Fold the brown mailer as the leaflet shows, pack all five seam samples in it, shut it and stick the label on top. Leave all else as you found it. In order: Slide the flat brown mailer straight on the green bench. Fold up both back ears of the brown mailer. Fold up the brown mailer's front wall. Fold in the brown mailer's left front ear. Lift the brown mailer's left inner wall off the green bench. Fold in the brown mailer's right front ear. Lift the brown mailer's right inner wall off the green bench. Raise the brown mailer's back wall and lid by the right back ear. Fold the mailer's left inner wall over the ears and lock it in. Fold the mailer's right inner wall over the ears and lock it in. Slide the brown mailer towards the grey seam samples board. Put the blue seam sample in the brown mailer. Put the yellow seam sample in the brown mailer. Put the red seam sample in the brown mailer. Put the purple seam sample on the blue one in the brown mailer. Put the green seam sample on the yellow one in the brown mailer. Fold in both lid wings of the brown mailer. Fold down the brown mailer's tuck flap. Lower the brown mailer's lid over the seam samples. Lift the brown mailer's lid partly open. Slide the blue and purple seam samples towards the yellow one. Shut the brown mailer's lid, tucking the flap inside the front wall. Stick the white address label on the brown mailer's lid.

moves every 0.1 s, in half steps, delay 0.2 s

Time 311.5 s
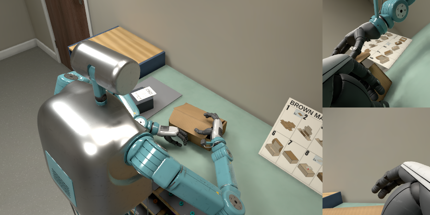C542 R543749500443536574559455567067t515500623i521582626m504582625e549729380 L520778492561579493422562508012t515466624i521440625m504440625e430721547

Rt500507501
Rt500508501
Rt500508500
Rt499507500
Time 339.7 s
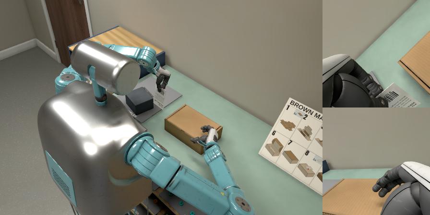C542 R537757487445556563569487571062t515509624i521585625m504586625e552718370 L500734537487598488430483430000t515462624i521451625m504450625e423695557

L575506424494498505500
R498500501 L575506424494500505500
L575506424494500505500
L572506426494500505500
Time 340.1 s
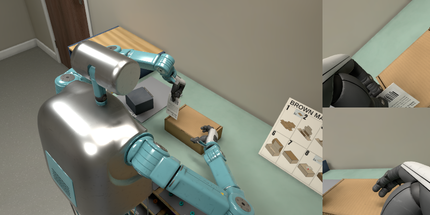C542 R537757488445556563569487571062t515509624i521585625m504586625e552718370 L516736521483597483433476430000t515462624i521451625m504450625e445695548

L554518448492500506500
L533528474489500509500
L526530505492500506500
R498500501 L530526525497500502500
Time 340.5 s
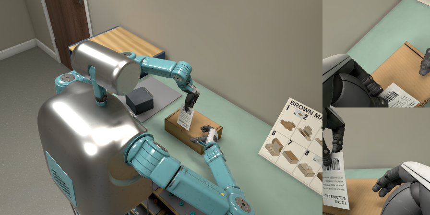C542 R537757488445556563569487571062t515509624i521585625m504586625e552718370 L528739509478595477434468432000t515462624i521451625m504450625e458697538

L529528531
L529532531e508502491
L528536529t503488496
L525536526
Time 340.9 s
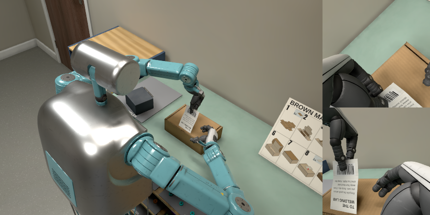C542 R537757488445556563569487571062t515509624i521585625m504586625e552718370 L534745515476594475435465432000t515462624i521451625m504450625e460698535

L522540521
R496500505 L520540520
R479502522 L515540516
R459502539e495534536 L511534511
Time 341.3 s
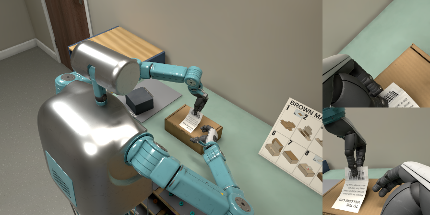C542 R537757488445556563569487571062t515509624i521585625m504586625e552719370 L539754520476594475435466432000t515462624i521451625m504450625e463701532

R445502553e492544549 L506520508
R442504555
R452510545
R467518533
